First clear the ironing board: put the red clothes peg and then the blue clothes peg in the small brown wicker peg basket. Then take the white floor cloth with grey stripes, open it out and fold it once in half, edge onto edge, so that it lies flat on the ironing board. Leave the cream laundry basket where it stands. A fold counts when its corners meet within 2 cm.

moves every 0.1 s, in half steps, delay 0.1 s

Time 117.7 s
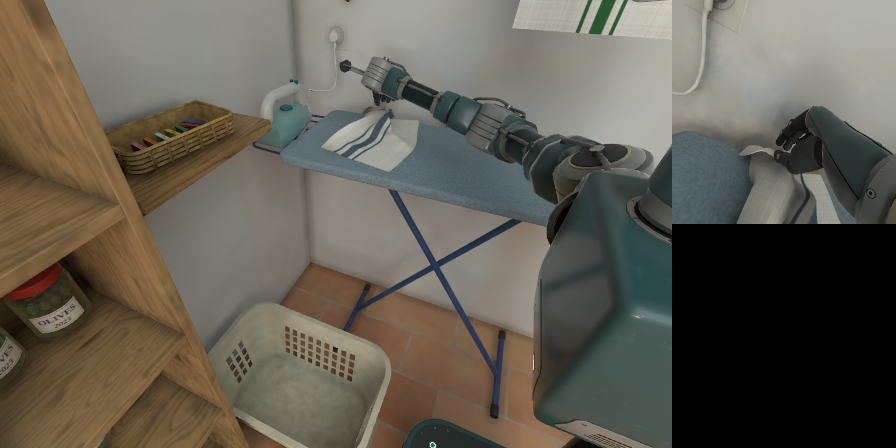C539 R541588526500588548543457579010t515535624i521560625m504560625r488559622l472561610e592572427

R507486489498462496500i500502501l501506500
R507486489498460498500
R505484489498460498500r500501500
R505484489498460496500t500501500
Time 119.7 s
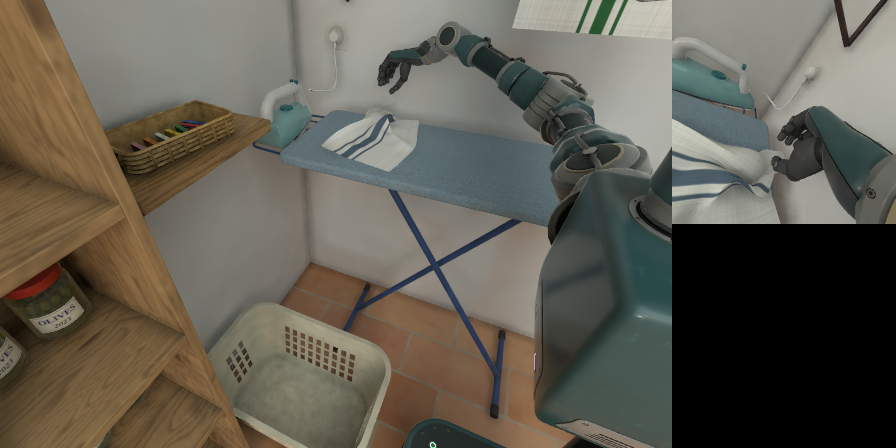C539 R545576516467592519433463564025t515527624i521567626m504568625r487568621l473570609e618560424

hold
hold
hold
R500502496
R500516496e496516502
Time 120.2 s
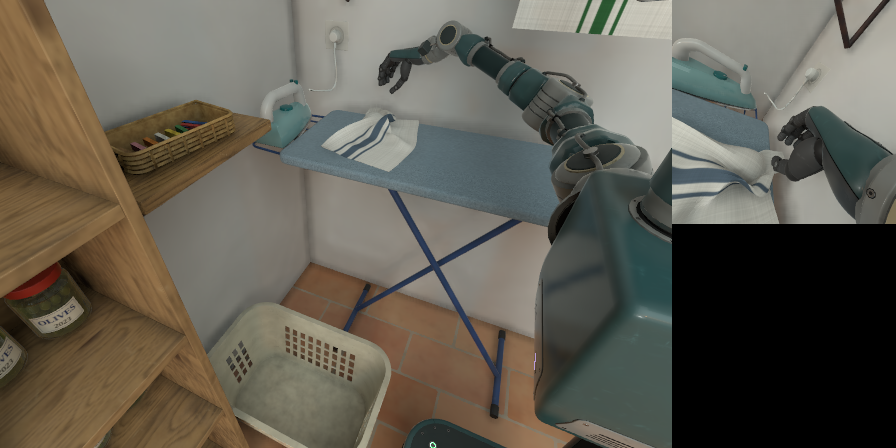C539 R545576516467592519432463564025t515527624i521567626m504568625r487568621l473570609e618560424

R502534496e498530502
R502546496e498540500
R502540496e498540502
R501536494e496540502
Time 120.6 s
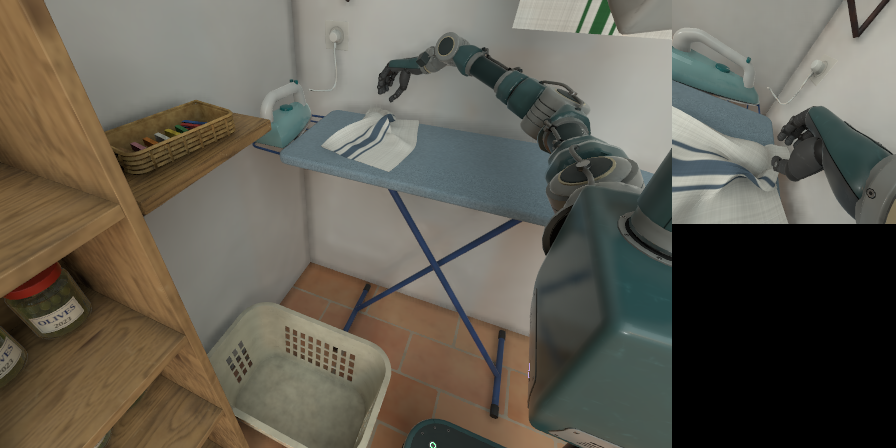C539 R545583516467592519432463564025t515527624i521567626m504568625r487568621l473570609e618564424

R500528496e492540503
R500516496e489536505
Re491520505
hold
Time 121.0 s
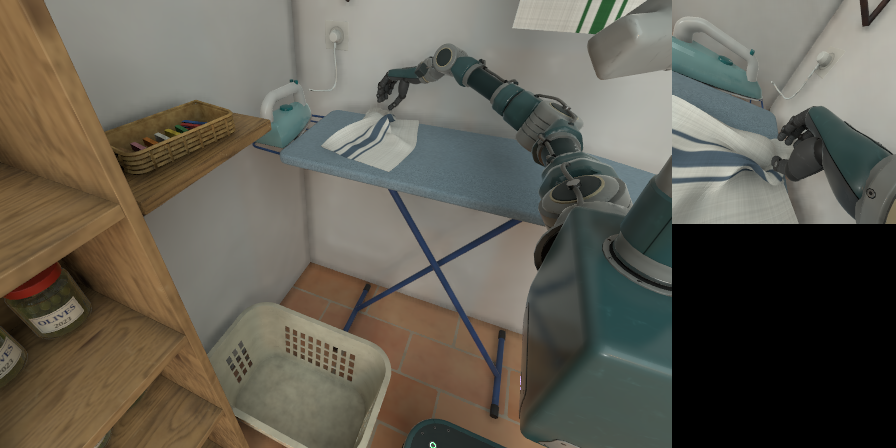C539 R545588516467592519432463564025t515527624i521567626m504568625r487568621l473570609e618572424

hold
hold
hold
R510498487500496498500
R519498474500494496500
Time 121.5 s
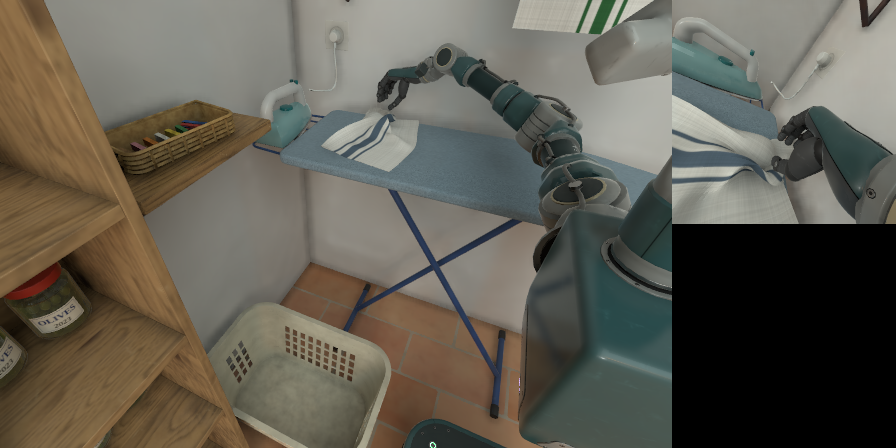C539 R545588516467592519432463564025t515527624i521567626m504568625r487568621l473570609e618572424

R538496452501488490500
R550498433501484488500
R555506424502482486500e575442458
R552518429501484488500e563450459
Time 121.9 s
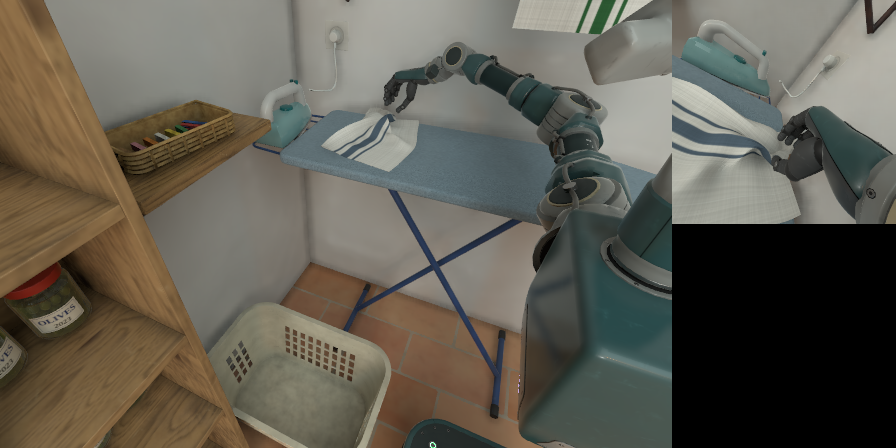C539 R552588508471594517426466558025t515527624i521567626m504568625r487568621l473570609e628564420

R538538448501488492500e544472469
R526554467
R514550481
R509536489
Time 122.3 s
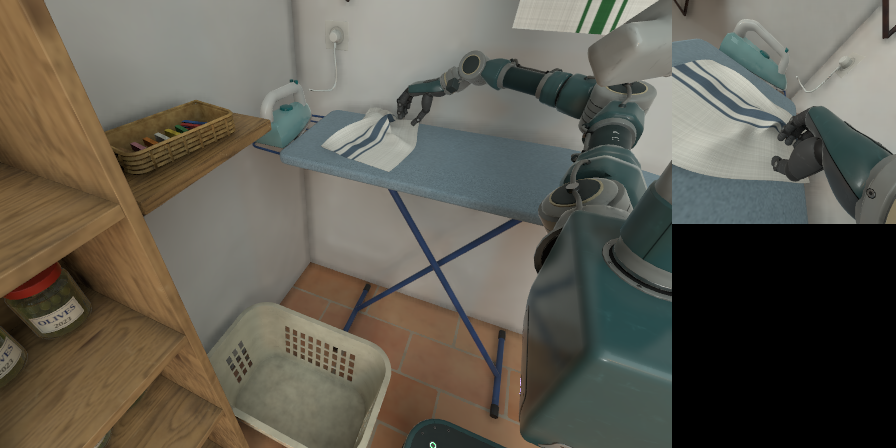C539 R560595498475596516419470551025t515527624i521567626m504568625r487568621l473570609e639556413

R503516492
hold
hold
R500500498
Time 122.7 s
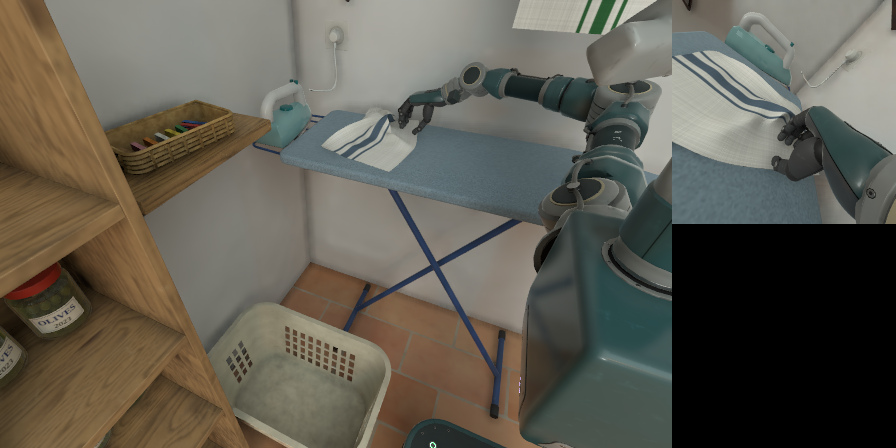C539 R561600497475596516419471552025t515527624i521567626m504568625r487568621l473570609e640556412

hold
hold
R500502498
R500504498t500499501
hold
Rt499498501
R498506498
hold
Rt499497500
Rt499496500
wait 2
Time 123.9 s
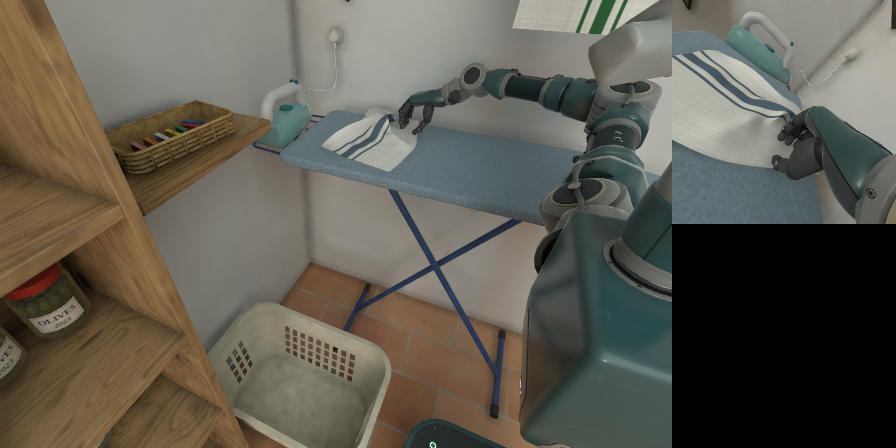C539 R562600496475596516420471552024t515528624i521567626m504568625r487568621l473570609e640556412

R500504498t499495501
R505504494
R513504489
R526502481
R539502474t499492502
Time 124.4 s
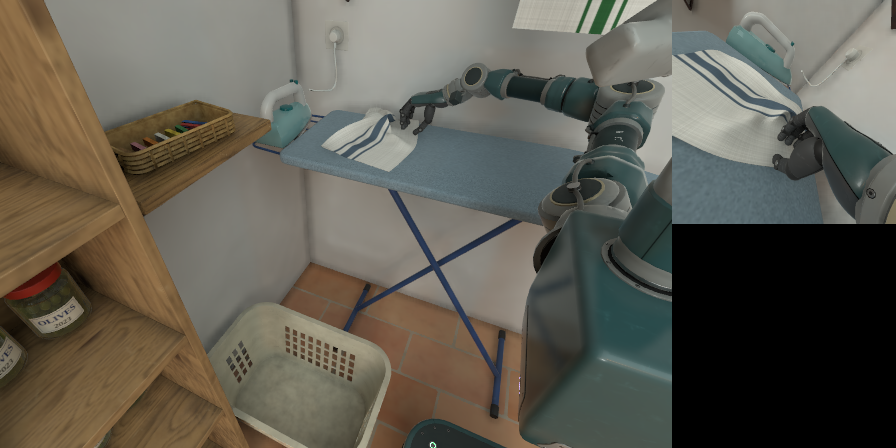C539 R563600496475596516420471552022t515530624i521567626m504568625r487568621l473570609e641556411

R546502469
R548502469t499491502
R548502469
R546502469t499490501
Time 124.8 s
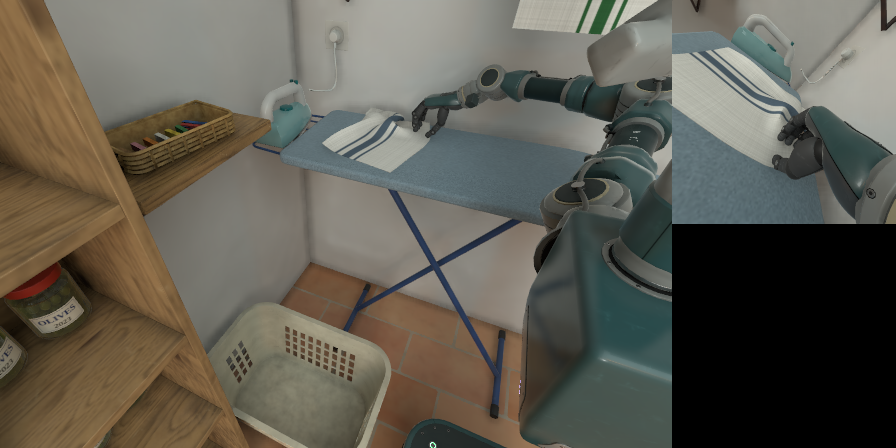C539 R572600490475595516420470552023t515529624i521567626m504568625r487568621l473570609e648553405

R546504469
R548504471t500490501
R548504471
R548502469
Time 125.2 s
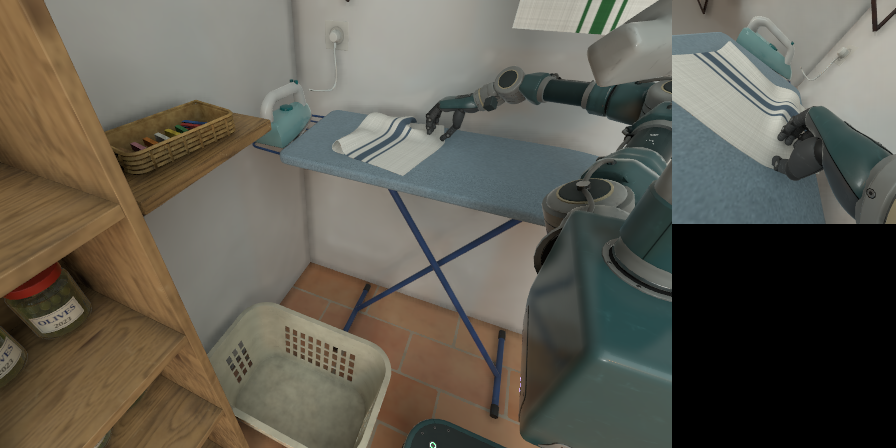C539 R581600485475595516420470552025t515527624i521567626m504568625r487568621l473570609e654552398

R546502469
R548502469
R546504471
R544504471
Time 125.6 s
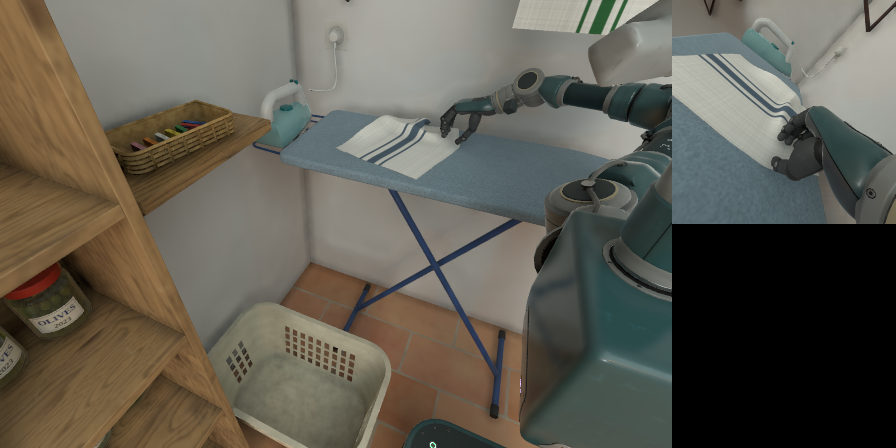C539 R590600479475595516420470552026t515526624i521567626m504568625r487568621l473570609e660552391

R533504478
R524504485500500498500
R513504491
hold
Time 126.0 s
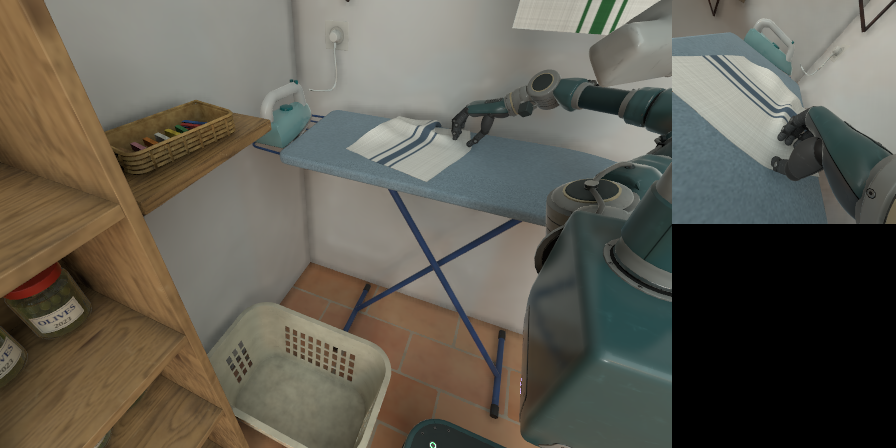C539 R596600476475596516420470552026t515526624i521567626m504568625r487568621l473570609e664553385

R500504496
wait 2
R503502494
R509502489498498500500
R518502480498494498500
R529502471498492498500t500493501
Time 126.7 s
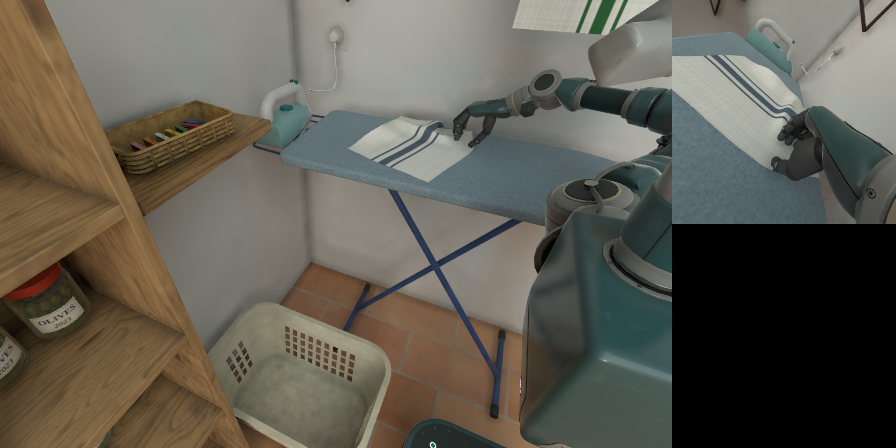C539 R597600475475596516419471552026t515525625i521567626m504568625r487568621l473570609e665553384

R537502462500490498500
R539502460498488498500
R539502460498488496500t500494501
R539504462498490496500
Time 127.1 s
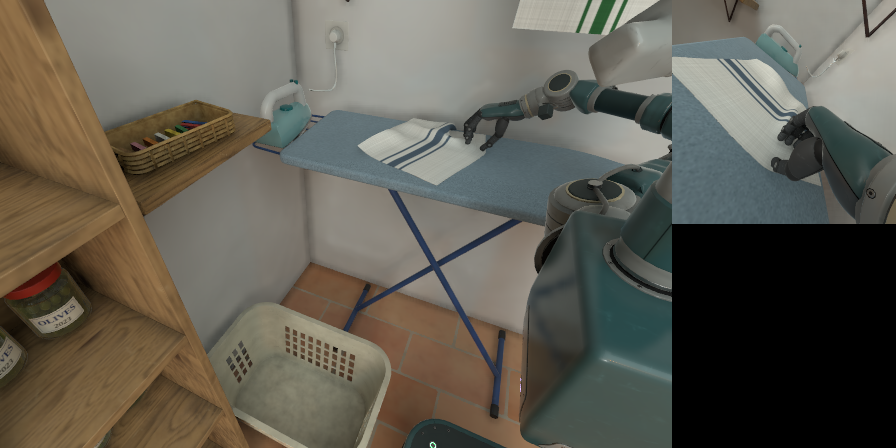C539 R604600468476596514416472546027t515525625i521567626m504568625r487568621l473570609e668555379

R534504466498492498500t500495500
R525502473498492498500t500496500
R514502481
hold
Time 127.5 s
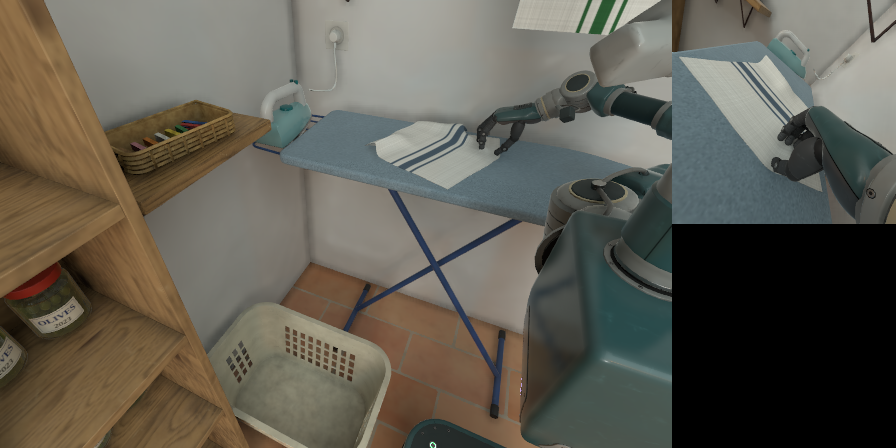C539 R611601462477597511413474541027t514525624i521567626m504568625r487568621l473570609e671557373

Rt501497501
hold
hold
hold
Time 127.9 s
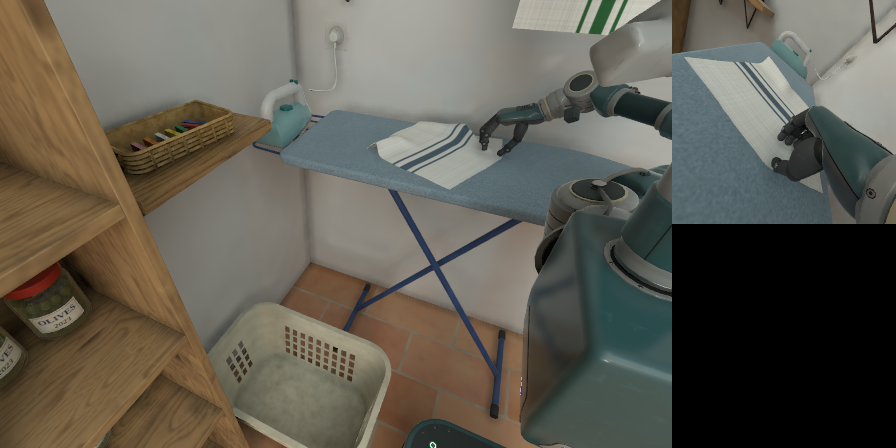C539 R612601461477597511412474541027t514525625i521567626m504568625r487568621l473570609e671557372

Rt502497500
hold
R498502498t502498500
R503502494500498500500
R507502489500494500500t502498501
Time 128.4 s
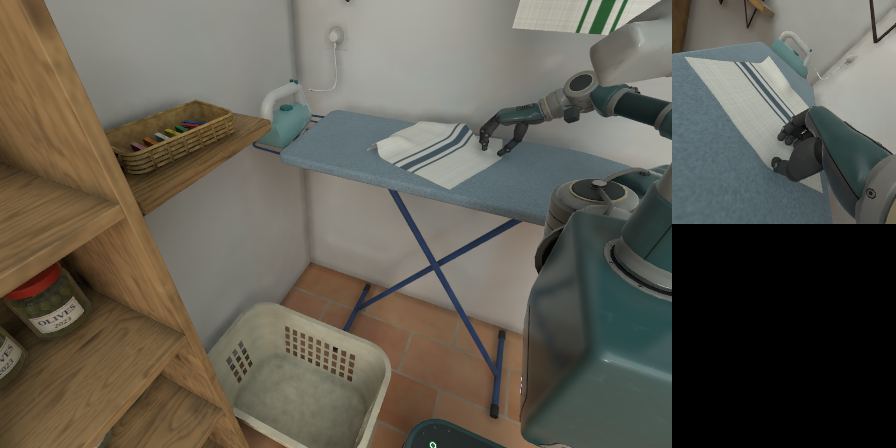C539 R612601461477597511412475541027t514525624i521567626m504568625r487568621l473570609e671557372

R516502480498490500500
R525500475498488498500
R525502475498488498500
R520502480500490498500
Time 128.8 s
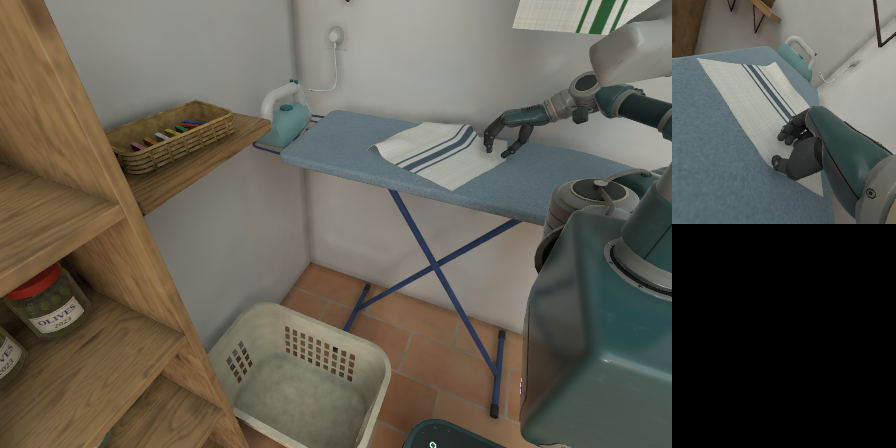C539 R615601458477597509410475535024t516528624i521567626m504568625r487568621l473570609e672559371

R509502489500494500500
Rt500495501
Rt500494501
R498502498
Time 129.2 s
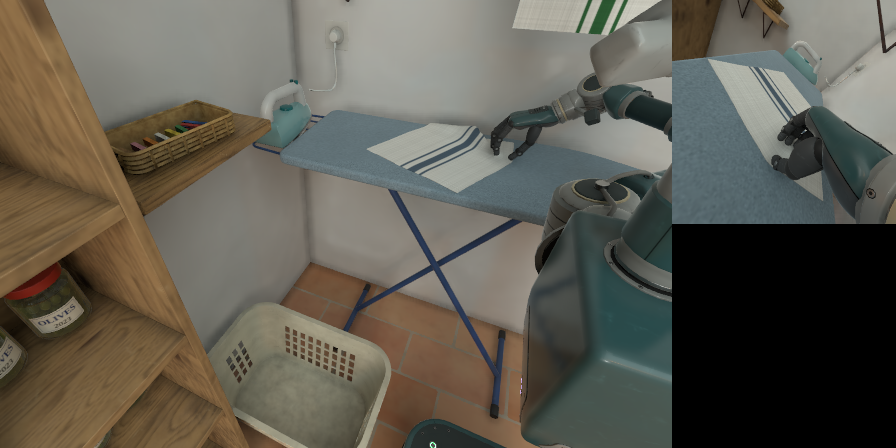C539 R617601455477597508408475531024t516528624i521567626m504568625r487568621l473570609e672560369

hold
R498496500t500493501
R496486500t500493501
R492468499e499512508
R486444502t499500500e496516518
R467434508502496500500t500504499e490516533
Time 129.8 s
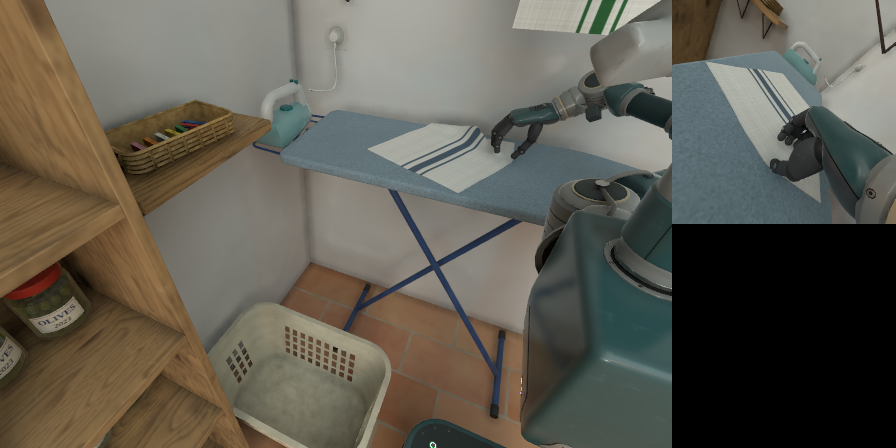C539 R617598455477597507408476531030t516522625i521567626m504568625r487568621l473570609e672560369

R434450515506488501500e482510550
R405474519508480499500
R393492522510476499500
R391498524512476501500
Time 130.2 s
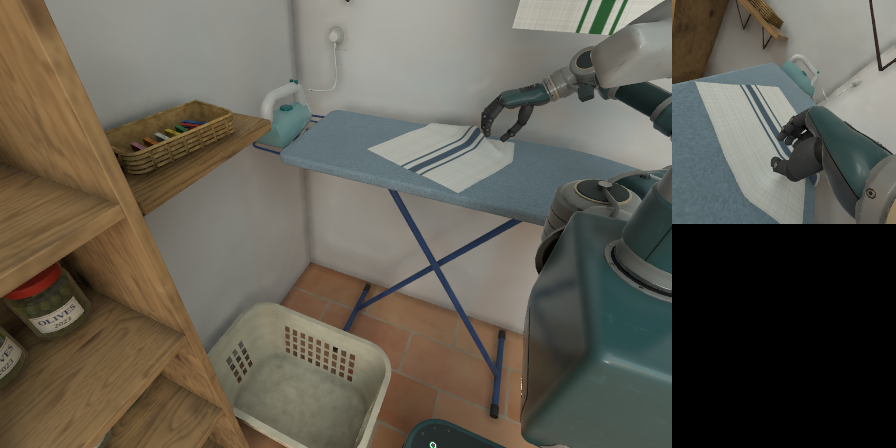C539 R606588458476597509406475523027t516525624i521567626m504568625r487568621l473570609e669562378

R391498524512476503500
R391498524512476501500
R391500522510476501500
R391500522510478501500
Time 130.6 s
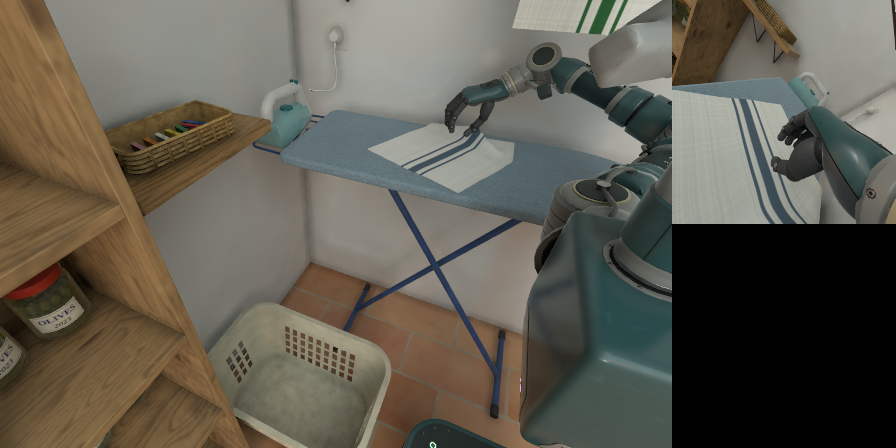C539 R584588464474596512404473505026t516525624i521567626m504568625r487568621l473570609e661564393

R391500522512478501500
R393500522512478501500
R393500522512476501500
R397498522512478501500
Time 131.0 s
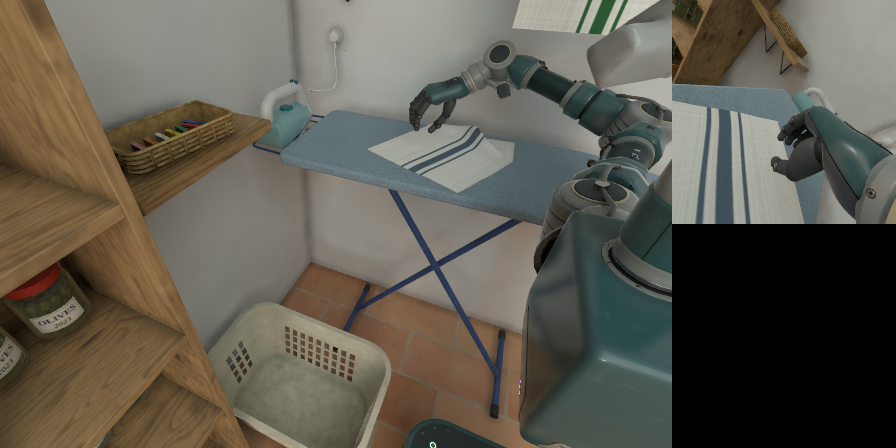C539 R562588469471595514405473487026t516525624i521567626m504568625r487568621l473570609e648566407

R403498519510480503500
R422498515508482503500
R447498510506488501500
R469498505504494500500
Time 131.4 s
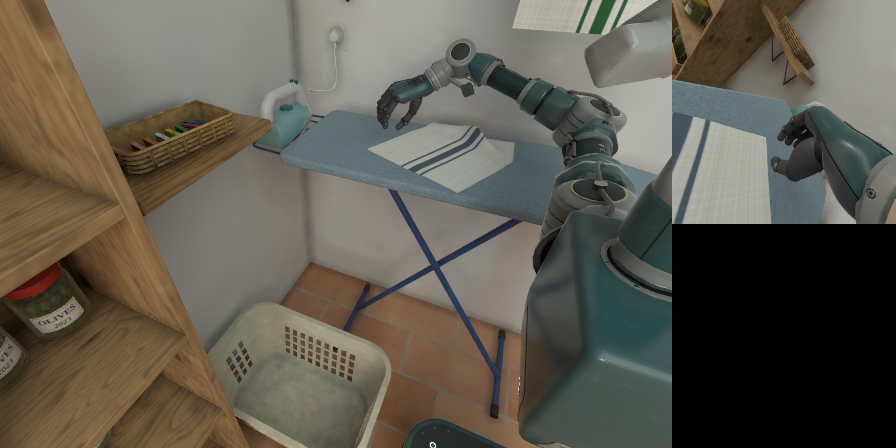C539 R542588473468593516408473471026t516525624i521567626m504568625r487568621l473570609e632568418

R488498499
hold
R500498498502500500500
hold
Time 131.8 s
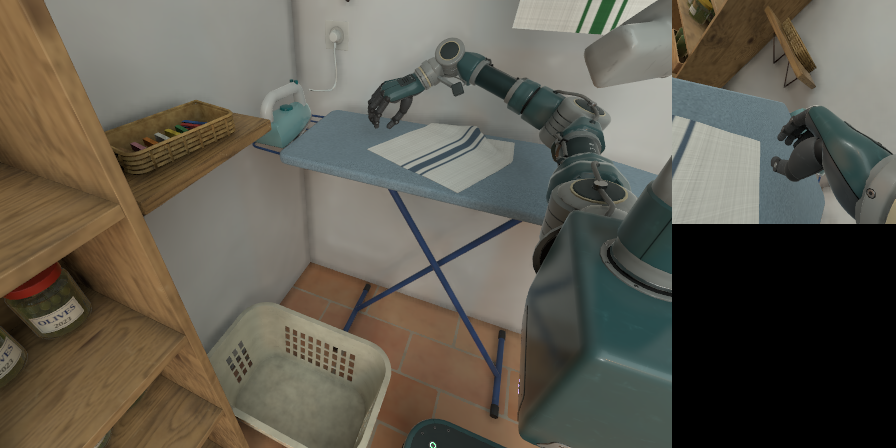C539 R538588474468593516409474469026t516525624i521567626m504568625r487568621l473570609e628568420

hold
R500506496
R498518496
R497538494
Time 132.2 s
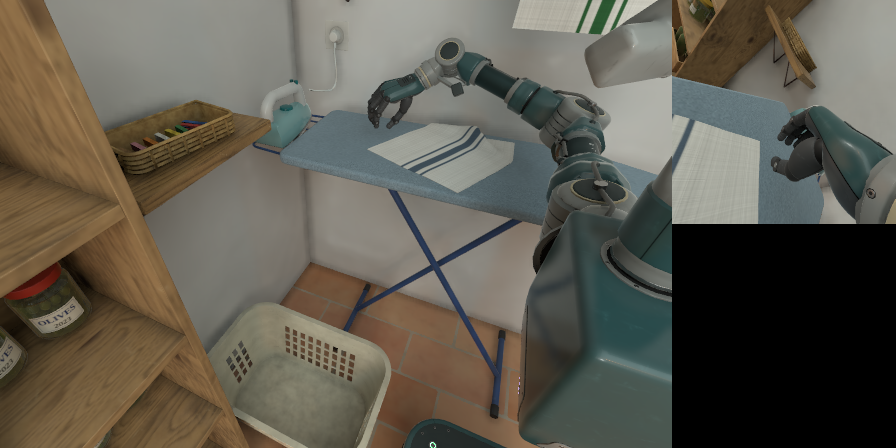C539 R538589475468593517409474468026t516525624i521567626m504568625r487568621l473570609e628568420

R493552493500500502500
R495550493
R496536496502500502500
R498518496
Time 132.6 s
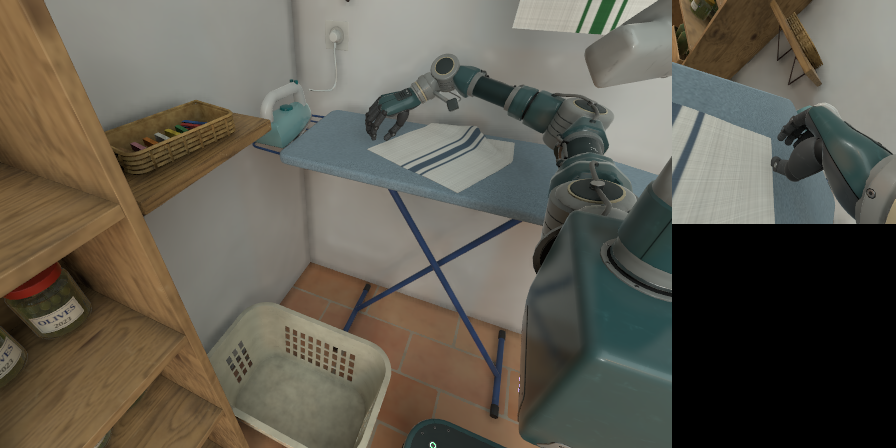C539 R537598474467593517409473468026t516525624i521567626m504568625r487568621l473570609e629568419

hold
hold
hold
R500500498
R500502498
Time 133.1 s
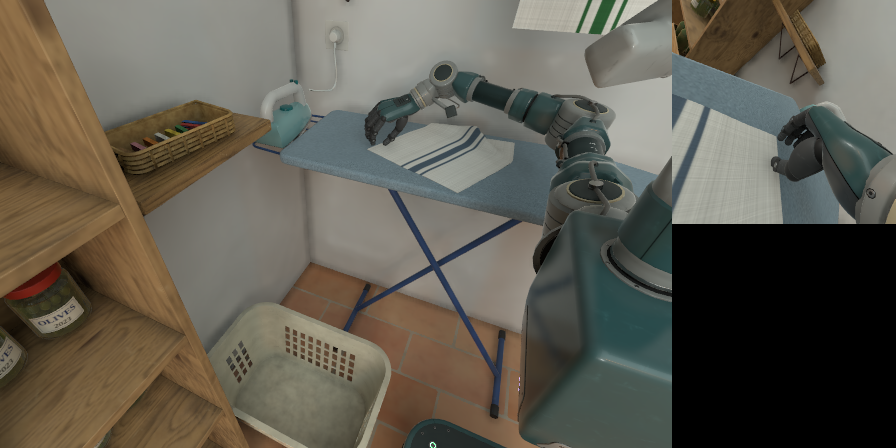C539 R536600474467593517409473468026t516525624i521567626m504568625r487568621l473570609e630568419

R500504498
R500504496t499501500
R500504498
R500504498
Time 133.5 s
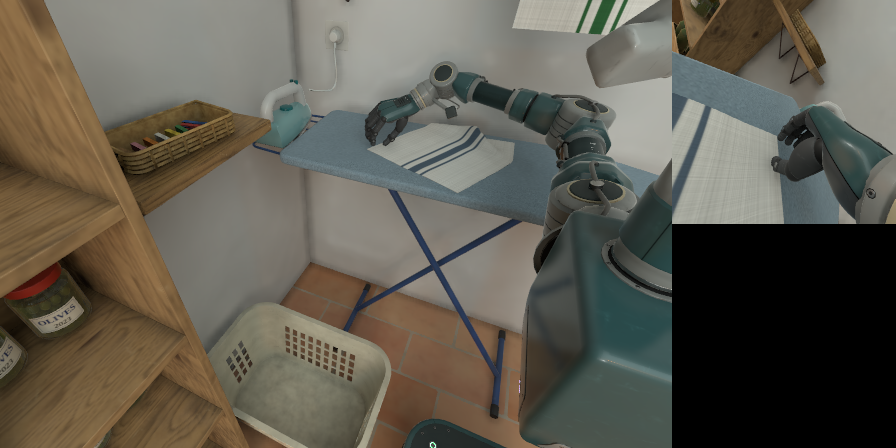C539 R536601474467593518409473468026t515526624i521567626m504568625r487568621l473570609e630568419

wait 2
R496504498
R488504501t500499501
R475504503
R461504506
R451504508
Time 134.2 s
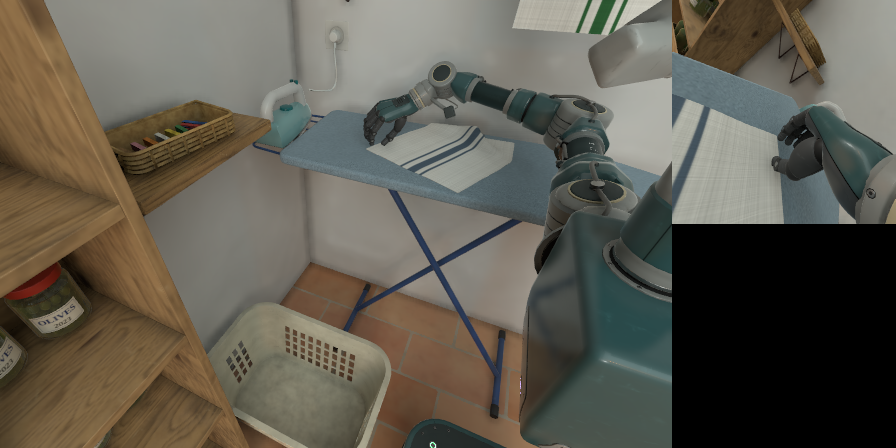C539 R535601474467593518409473468026t515526625i521567626m504568625r487568621l473570609e628569420

R445504510498498500500
R443504510t501501500
R443504508
R443504504
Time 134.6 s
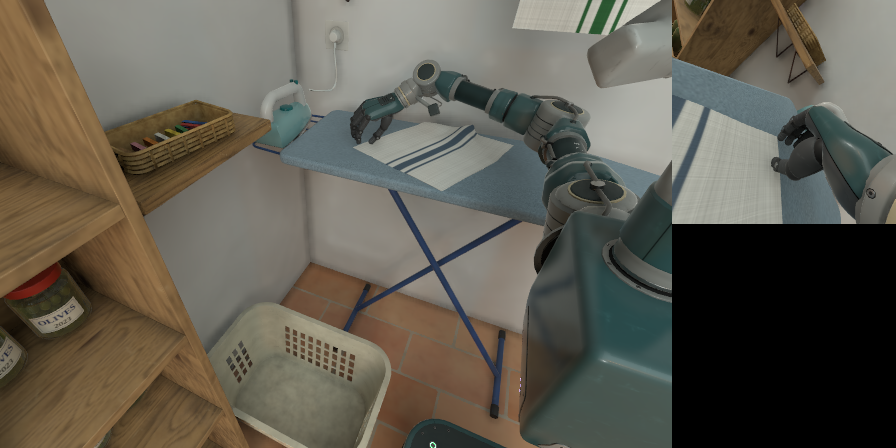C539 R525600477467593517409473468027t514525625i521567626m504568625r487568621l473570609e619571424

R442502497
R445502490500496500500t501502499
R448502480500488500500
R455502471500482500500
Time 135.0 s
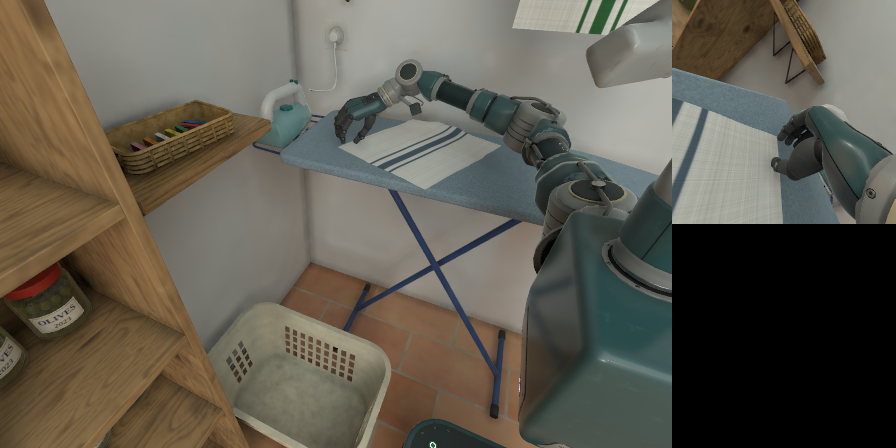C539 R514600477467593516409474467027t514525625i521567626m504568625r487568621l473570609e610572426

R460500461500478500500t502502500
R467500454500478500500t502502500
R469500452500480500500
R475502457502482500500t502502500
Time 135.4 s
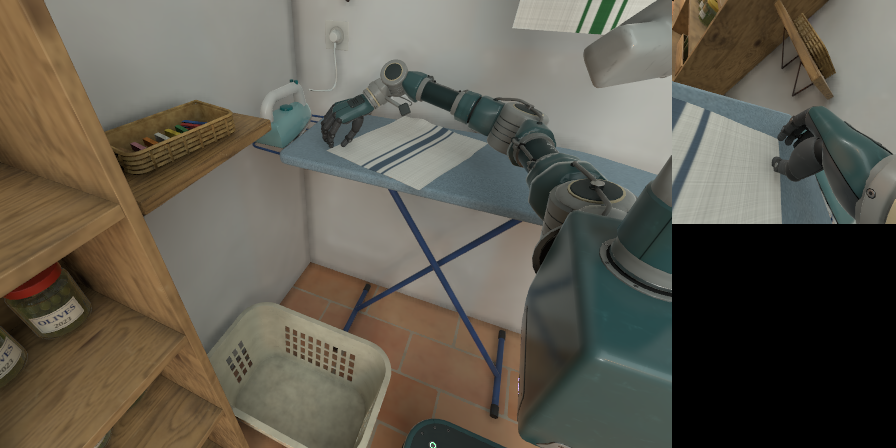C539 R506601471466593512414474455026t514526624i521567626m504568625r487568621l473570609e603573427

R482502468500486500500
R490502479500492500500t503502500
hold
hold
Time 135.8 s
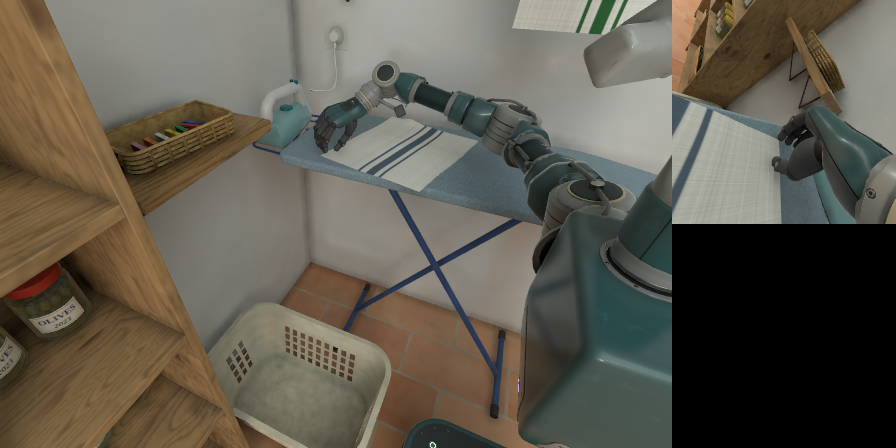C539 R502601465465593509419475447026t514526624i521567626m504568625r487568621l473570609e600574428

hold
R499502494
R497502488500498500500
R496502479500494498500t504501500
R495502469500492498500
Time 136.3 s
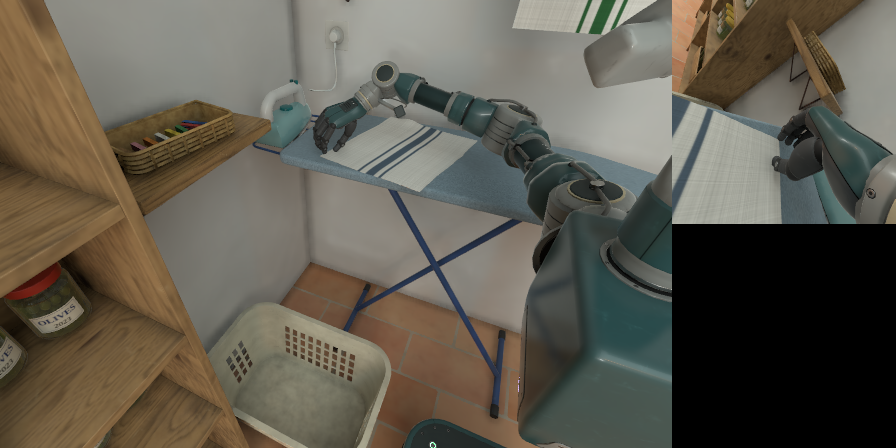C539 R502601464465593509419475446025t514527624i521567626m504568625r487568621l473570609e600574428

R492502463500492498500
R492502461500492500500
R492502461500490500500
R494502461500490500500
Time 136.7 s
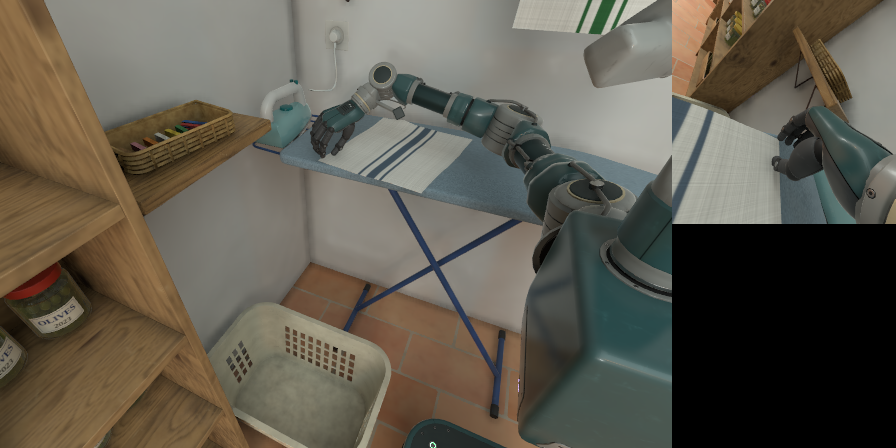C539 R500601458466594508422476442025t515527624i521567626m504568625r487568621l473570609e601574428

R494502463500490498500
R495502469
R497502477498496500500
hold
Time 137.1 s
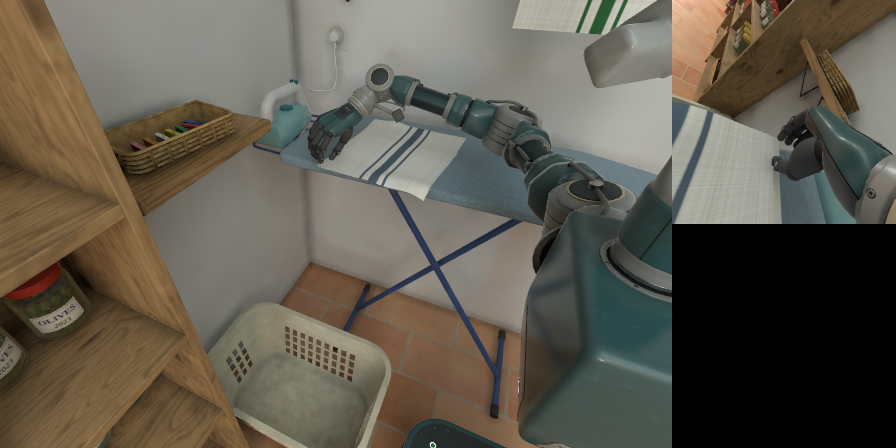C539 R499601451466594506426477437025t515527624i521567626m504568625r487568621l473570609e601574428

Rt504500500
hold
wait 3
R500488496
R501474494500498498500i500501500
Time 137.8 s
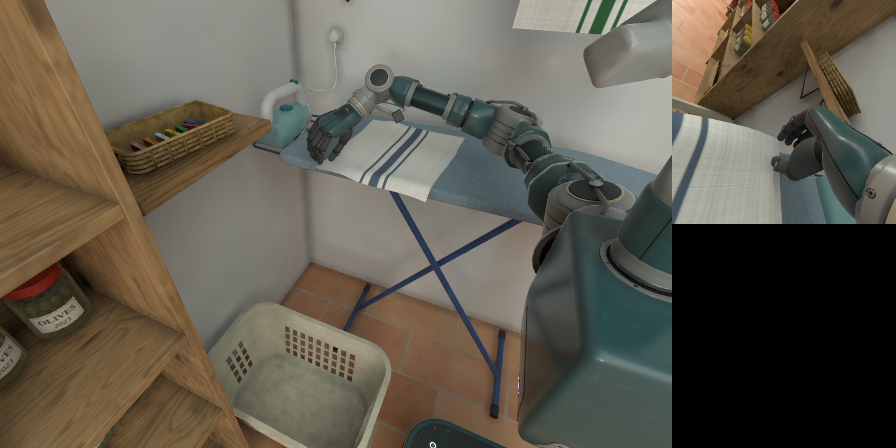C539 R499601450466594505426477437025t515526624i521567626m504568625r487568621l473570609e601574428

R506456487504498496500t501500500
R510448479511496493500t498499500m500501500r500502500l500501500
R520460470520494486500t497499500i500501500
R522478466526490481500t497498500i500502500m500502500r500502500l500502500
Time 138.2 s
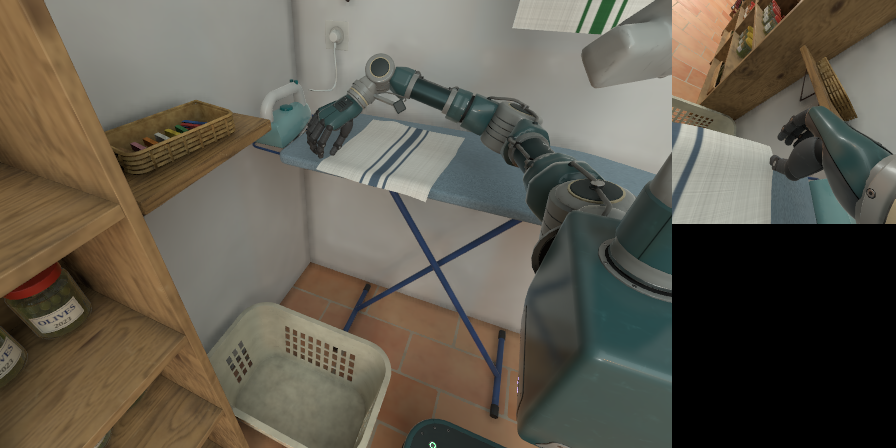C539 R500594448468594508427480435026t518526624i521568626m504568625r487568621l473570609e600572428

R526494463531488477500
R527498459531488475500t499497500i500502500m500502500r500502500l500502500
R529500457531488475500t500498500
R529500457531488477500t500498500i500502500m500502500r500502500l499502500
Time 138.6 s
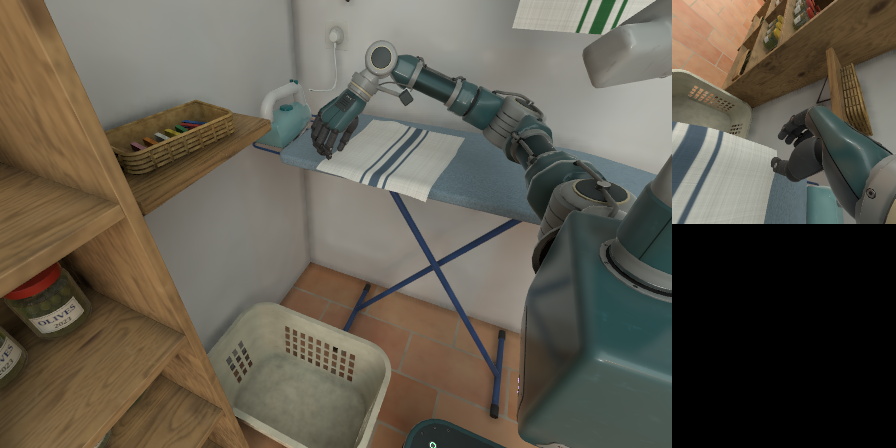C539 R505592442481595524431505428030t515524624i521570626m504570625r487570622l473572609e601570428

R529502459531488477500
R529504461531488475500t500498500i500502500m500502500r500502500l500502500
R528508463531488475500l500501500
R530510463531488477500t500498500m500502500l500502500
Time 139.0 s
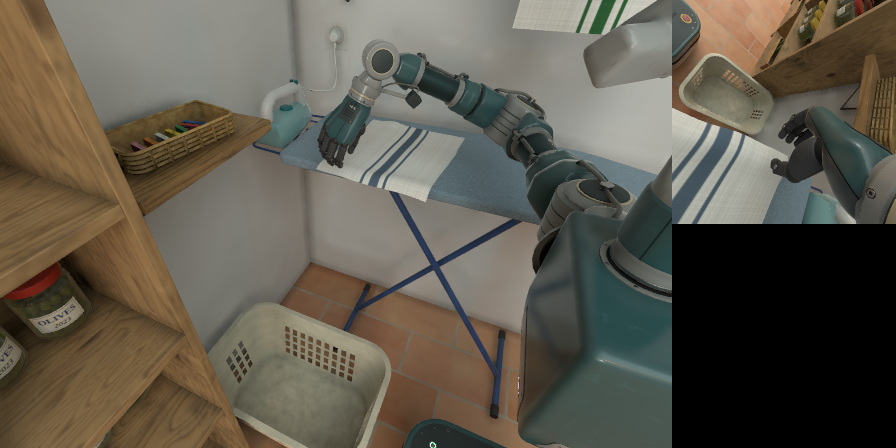C539 R511592435494590544440532426034t515522624i521572626m504572625r487572622l472574609e600569428

R532512463531488477500i500501500l500501500
R534516466533488478500t500498500i500502500m500502500r500501500l500502500
R532520467533488478500m500501500l500501500
R532522469533490480500t500498500m500501500r500502500l500501500e496496500
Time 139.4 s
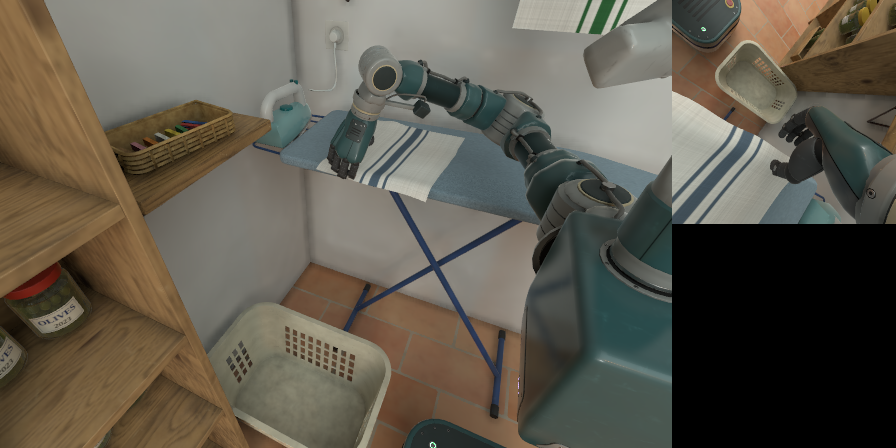C539 R518594429503578562454556432038t515520624i521574626m504574625r487574622l473576609e599568428

R531520473530490481500l500501500
R529518475528492483500i500501500m500501500
R522514480520494486500
R514508487511496491500
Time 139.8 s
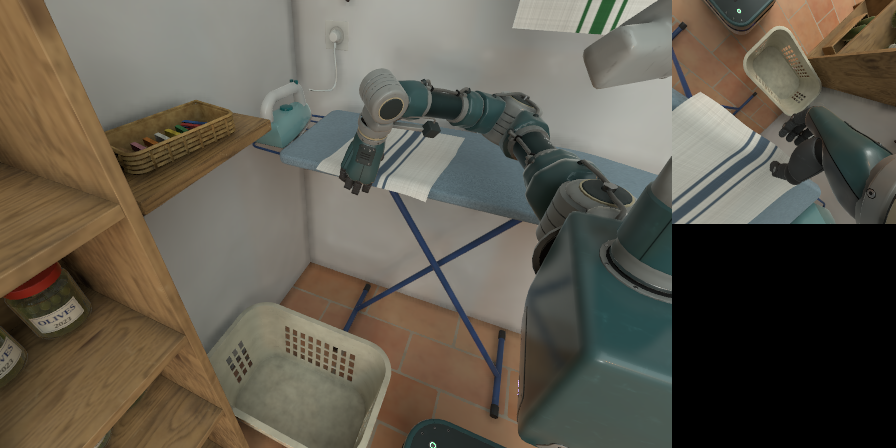C539 R524598424507562578467575443041t515519624i521575626m504575625r487576622l473577609e598568428

R507504493505498494500
hold
hold
R500498498
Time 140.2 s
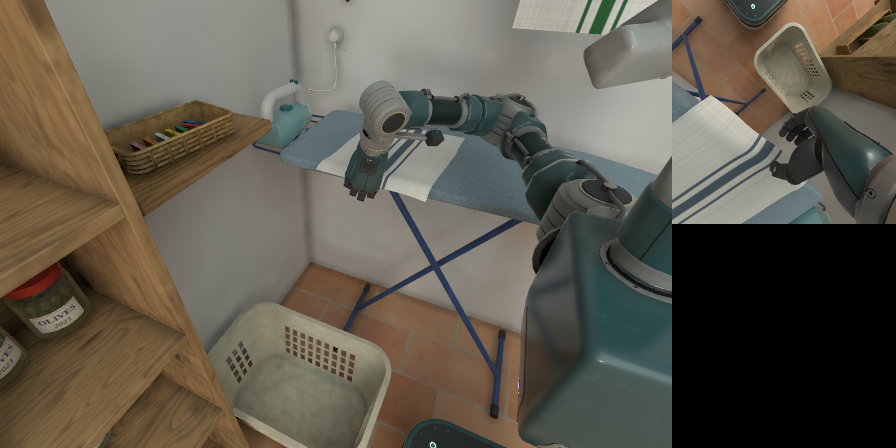C539 R526599423508557582472580447041t515519624i521575626m504575625r487576622l473578609e596568428

hold
R500504500
R499512506502500502500
R500524514
R500532520
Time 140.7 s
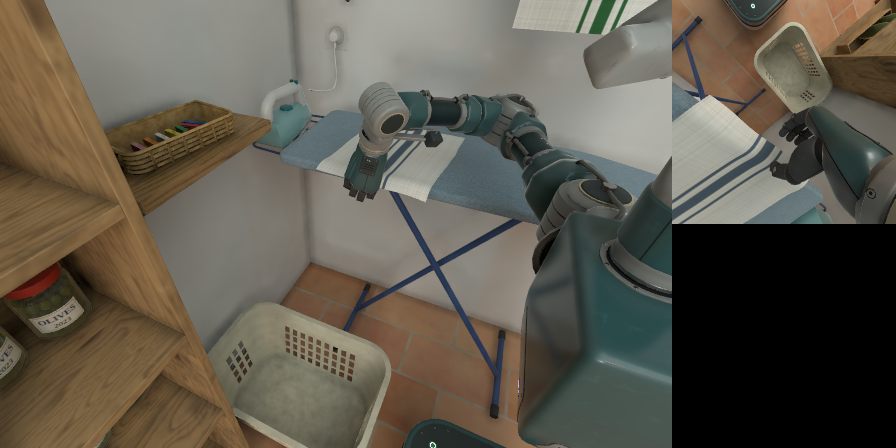C539 R526600424508557582471580447041t515519624i521575626m504575625r487576622l473578609e597569428

R503528525500500502500
R505518527
R509504529
R509496529
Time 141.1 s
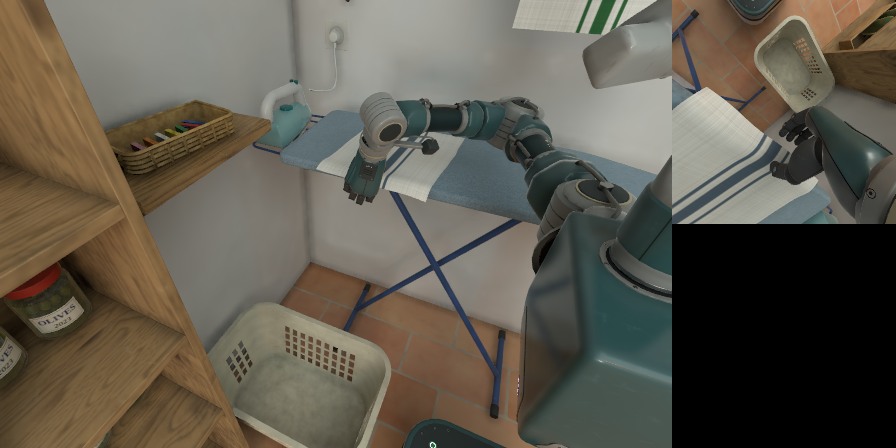C539 R526606429508557582470580447041t515519624i521575626m504575625r487576622l473578609e601570428

R507486523
R503480510
R502476502
R500476498
